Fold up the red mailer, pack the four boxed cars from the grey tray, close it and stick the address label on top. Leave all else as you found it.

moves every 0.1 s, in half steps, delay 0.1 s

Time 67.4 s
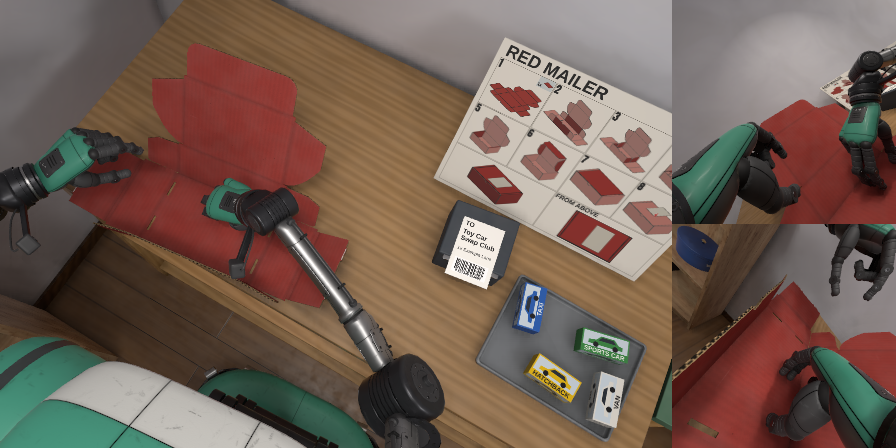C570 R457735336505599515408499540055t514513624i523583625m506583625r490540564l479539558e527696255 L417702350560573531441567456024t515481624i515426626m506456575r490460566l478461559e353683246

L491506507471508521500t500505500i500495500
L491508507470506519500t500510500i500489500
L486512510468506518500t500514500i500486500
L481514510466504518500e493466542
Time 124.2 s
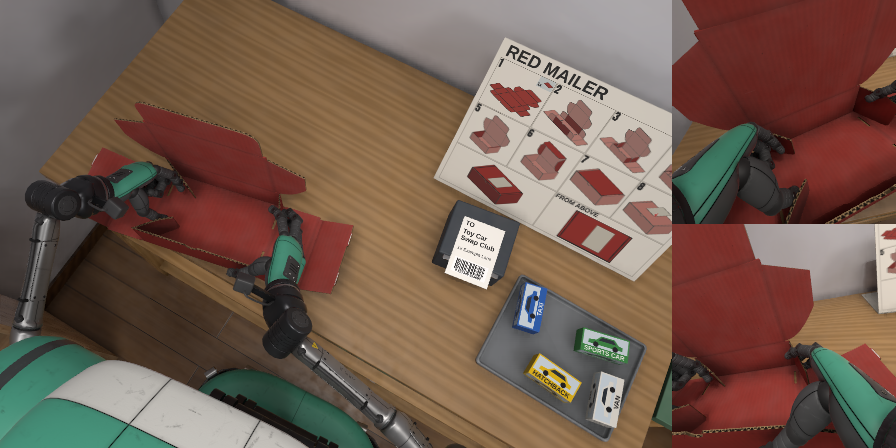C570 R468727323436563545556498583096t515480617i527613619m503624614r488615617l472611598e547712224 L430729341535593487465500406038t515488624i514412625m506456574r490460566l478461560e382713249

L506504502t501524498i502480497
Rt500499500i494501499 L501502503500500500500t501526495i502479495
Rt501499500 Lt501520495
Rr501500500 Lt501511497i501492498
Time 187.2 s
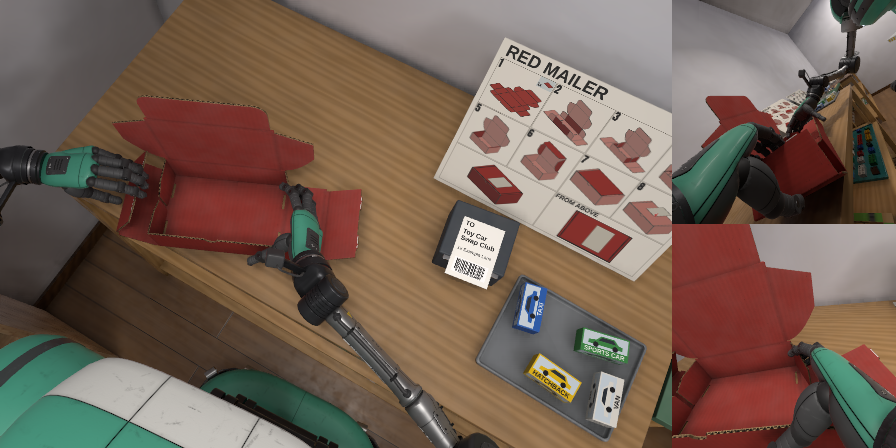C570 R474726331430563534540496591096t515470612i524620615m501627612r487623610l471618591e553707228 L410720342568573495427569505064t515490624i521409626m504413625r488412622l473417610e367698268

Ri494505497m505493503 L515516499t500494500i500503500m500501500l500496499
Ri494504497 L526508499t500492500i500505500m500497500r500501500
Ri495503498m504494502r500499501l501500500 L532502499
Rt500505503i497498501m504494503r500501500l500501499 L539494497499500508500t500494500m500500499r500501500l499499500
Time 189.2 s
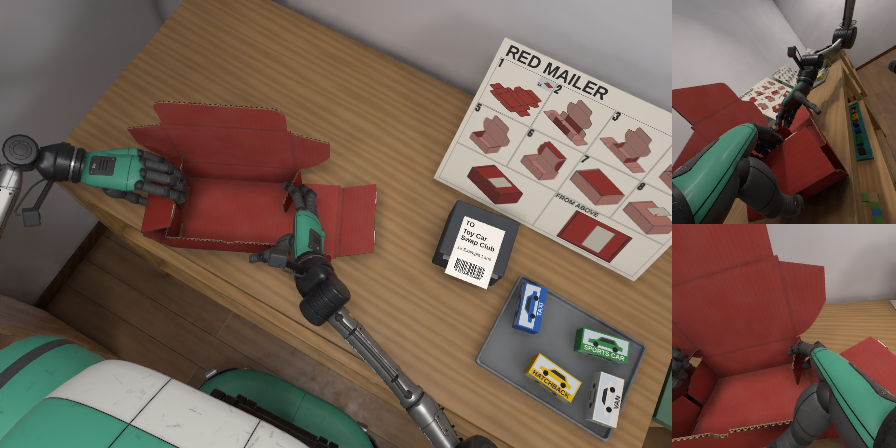C570 R475727331430563534541496591096t516474615i527621614m501629611r487617616l472614595e553707227 L426717340550587498413550503067t514494624i521409625m504413625r487409621l473414609e365696264

R506528500 L466488507498500465500t501502500i500497500m500497500r500497500l500497500
R504528501 L464496506498500470500t500499500i500506500m500506500r500506500l500506500
Rt499499500 L468502506498500476500t500499500i500511500m500512500r500512500l500506500
L477508505498500487500t500499500i500511500m500512500r500512500l500505500e502502501
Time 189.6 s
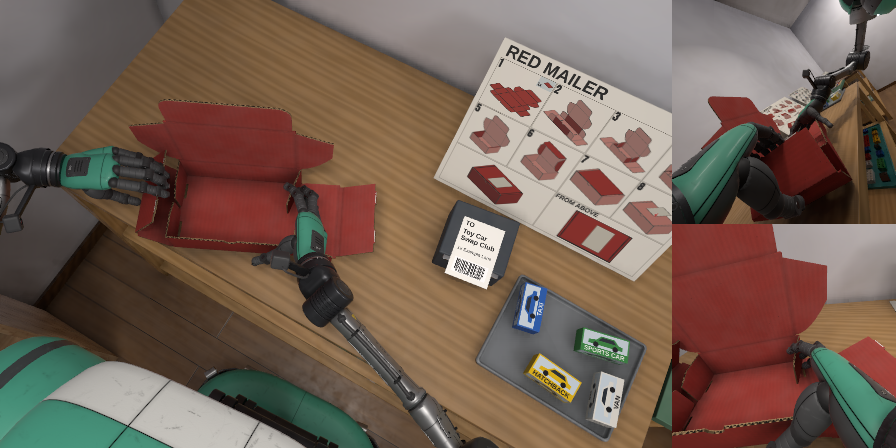C570 R476728331431564534541496591096t516473614i529622614m502628611r487617616l472614595e554707227 L419715340569572498428569503064t515494624i521413626m504417626r487413622l473418609e368700264

L487512506i500511500m500505500r500511500l499504500
Ri492499501 L496514505i500505500m500504500r500497500
L501516504i500505500
L501514504t500491500i500503499m500503499r500501500l500501500
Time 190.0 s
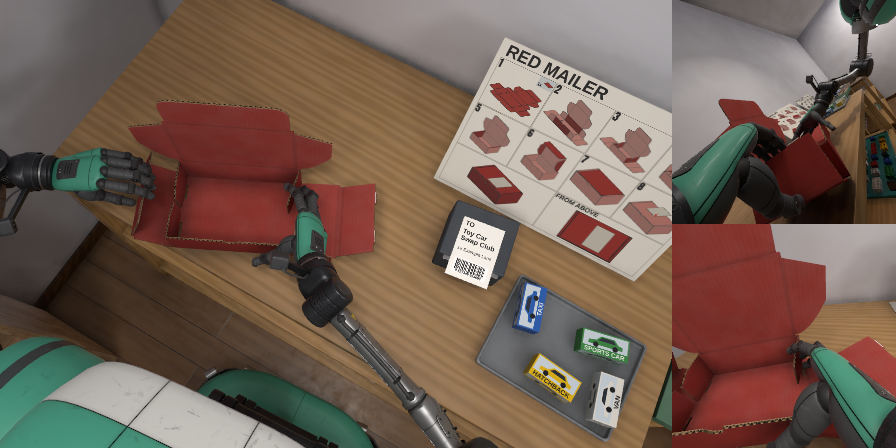C570 R476728331431564534540495591096t515472614i529622614m502628611r487617616l472614595e554707227 L417717340571571498429571503055t515494624i521422626m504424626r487418622l472421609e368700264

Lt500489500i500504499m500503499r500501500
L501504504t501488499i500504499m500503499
Lt501488500i500506500m500504500r500502500
Lt501489499i500507500m500505500r500502500
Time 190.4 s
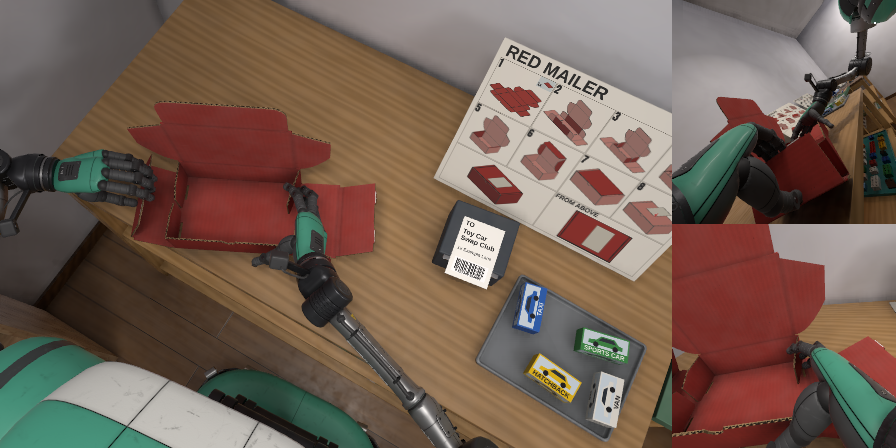C570 R476728331431564534540495591096t515472614i529622614m502628611r487617616l472614595e554707227 L417718340570571498429571503044t515485624i521426625m504427625r487418622l472421609e368700264

Lt501489499i500507500m500505500l500501500
Lt501486498i500509499m500506499r500502500
Lt501485497i500509498m500506499
Li500509498r500502500l500501500
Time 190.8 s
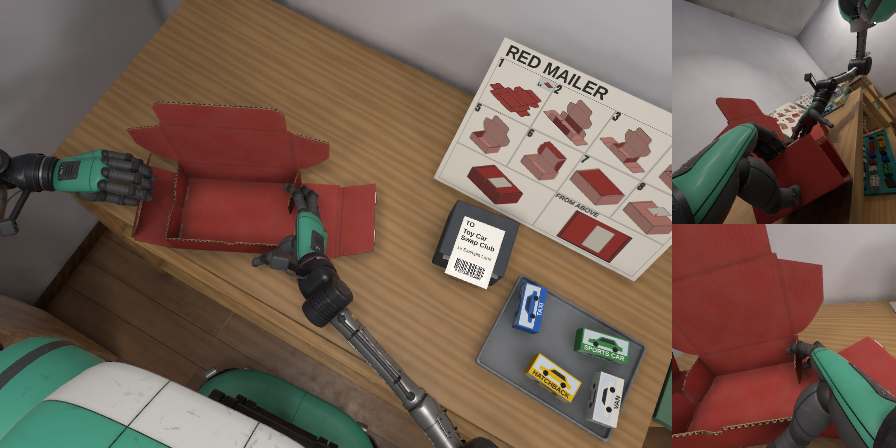C570 R476728331431564534540495591096t515472614i529621614m502628611r487617616l472614595e554707227 L417718340570571498429570503035t515482624i521430625m504432625r487421622l473422609e368700264

L506504502499500497500t500490499i500506499r500502500
Lt500494500i500504500
Lt500495500i499503500m500500501
L504496501498500499500t500497500i500499500m500497501r500499500l500499500
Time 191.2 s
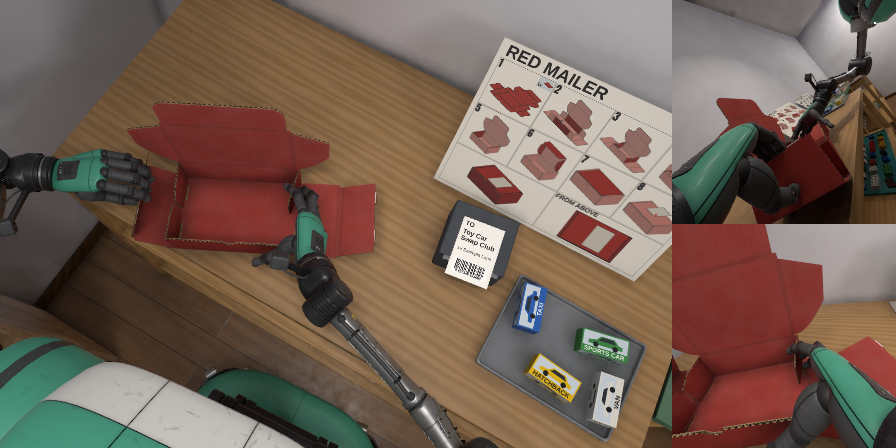C570 R476728331431564534540496591096t515472614i529621614m502628611r487617616l472614595e554707227 L417717340570571498429570503032t515481624i521432625m504435624r487423622l473422609e368700264

L501480498499498502500t500505500i500490500m500487501r500494500l500493501
L496466499501498504500t500512500i500482500m500483500r500489500l500488500
L492460499500498506500t500503500i500491500m500491500r500498500l500495501
L475472504500500506500t500496500i500503500m500501500r500508500l499506500
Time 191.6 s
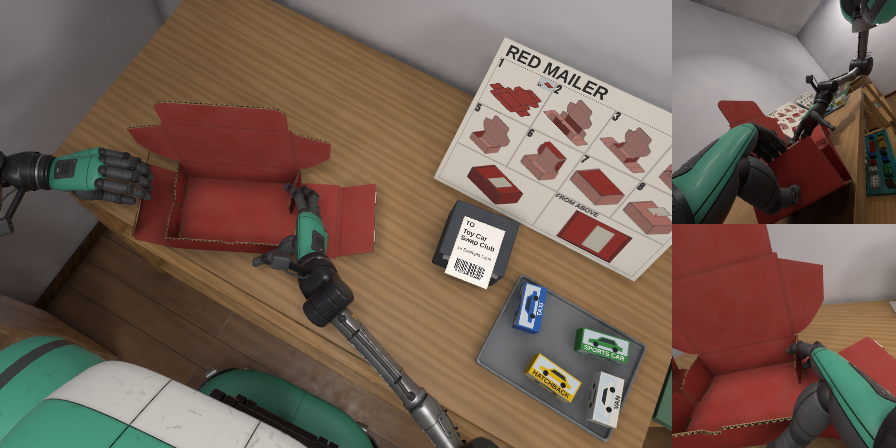C570 R476728331431564534540496591096t515472614i529621614m502628611r487617616l472614595e554707227 L416713340568573499427568502052t515487624i521419625m504421625r487415622l472412610e366699263

L453490507m500505500
L444514508
L447532506l500501499
L466552505499500497500l501503499e500498506
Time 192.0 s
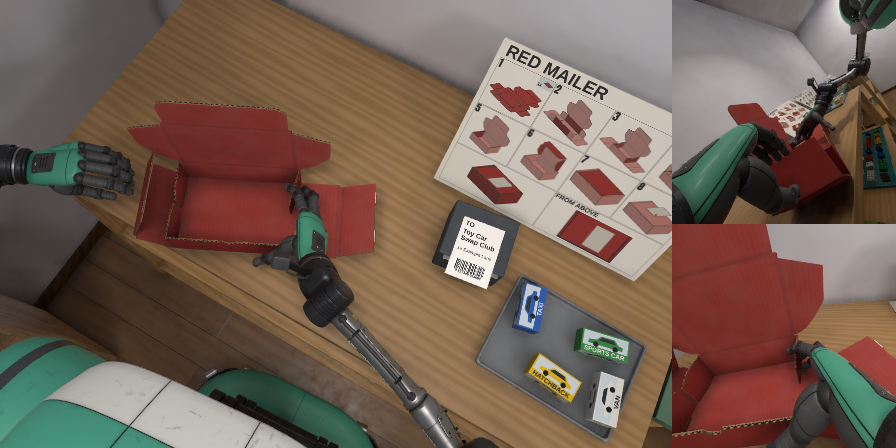C570 R476728331431564534540496591096t515472614i529621614m502628611r487617616l472614595e554707227 L407712340567574499426567502041t515481624i521425625m504425625r487425622l472421610e365697264

L486564503499500497500
L504560501499500497500
L514544503499500496500
L513524505
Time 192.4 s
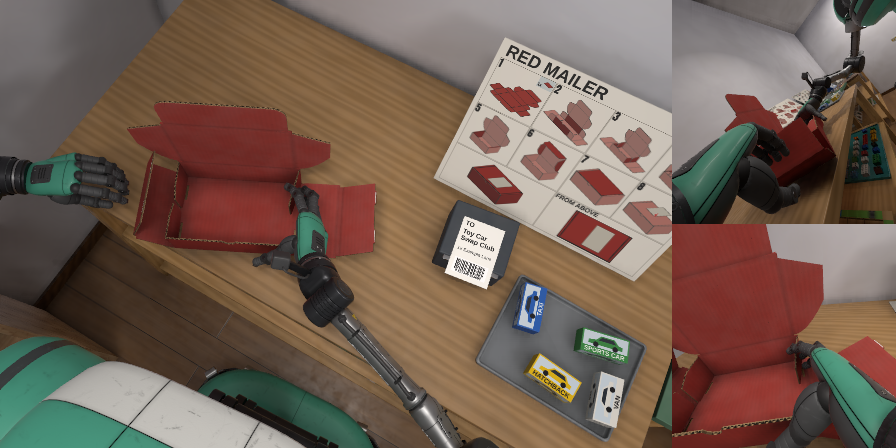C570 R476728331431564534540496591096t515472614i529621614m502628611r487617616l472614595e554707227 L405723340569572499428569502040t515481624i521425625m504425625r487425622l473424609e367699264

hold
L501504503
hold
hold
R499524504 L516492502
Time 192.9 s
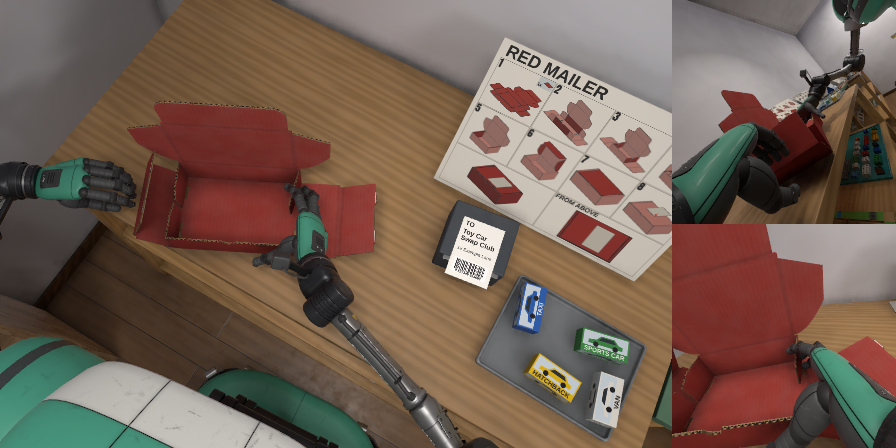C570 R476728331431564534540496591096t515472614i529621614m502628611r487617616l472614595e554707227 L406725340570572499428570502040t515481624i521425625m504425625r487425622l473424609e367699264

R498524506 L533484501
L544482501498500499500
L546486502499500497500
L549490500
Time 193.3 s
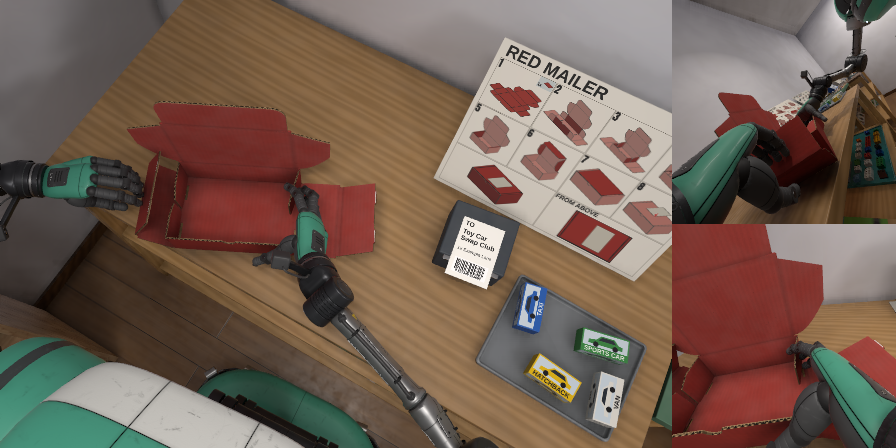C570 R476728331431564534540495591096t515472614i529621615m502628611r487617616l472614595e554707227 L414721339570572498428570502040t515481624i521426625m504425625r487425622l473424609e368701263

L551492499499500502500e503504492
L554496498499500510500
L555496501500500517500
L554496502501500528500
